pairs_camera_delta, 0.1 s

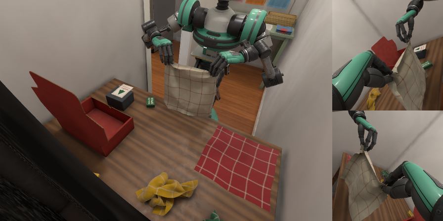R 20 -244 829, 24 93 29, 48 14 -87, 0, tips 14 40 124, 22 52 126, 4 52 126, -13 47 122, -28 49 109. L 216 -182 775, -56 64 53, 82 32 47, 0, tips 14 -39 125, 22 -51 126, 4 -50 127, -12 -47 122, -28 -49 109. Base. Camera 694, 4 -71 -70

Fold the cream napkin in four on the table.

R: position x=-1 y=+1 z=+0 rotation rx=+0.0 ry=+0.0 rz=-0.1 thumb thumb_x=+2 thumb_y=+11 thumb_z=-4 index index_x=-1 index_y=-8 index_z=-3 middle middle_x=+0 middle_y=-3 middle_z=-2 ring ring_x=+0 ring_y=+1 ring_z=+0 little little_x=+0 little_y=+0 little_z=+0 | L: position x=-1 y=+1 z=+0 rotation rx=+0.0 ry=+0.0 rz=-0.1 grip=+1 thumb thumb_x=+2 thumb_y=-14 thumb_z=-4 index index_x=-1 index_y=+9 index_z=-3 middle middle_x=+0 middle_y=+4 middle_z=-2 ring ring_x=+0 ring_y=+0 ring_z=+0 | base forward=-45 left=+6 turn_left=-0.1
